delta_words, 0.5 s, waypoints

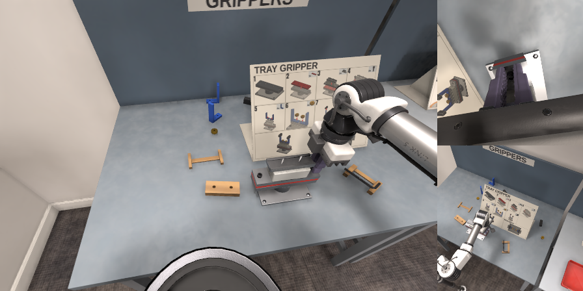R 268 444 330, 0 100 0, 9 0 -100, 12. Base. Camera 527, 0 74 68, 100 0 0

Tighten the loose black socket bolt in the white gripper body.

R near 3 cw 22 close 12 B500500500
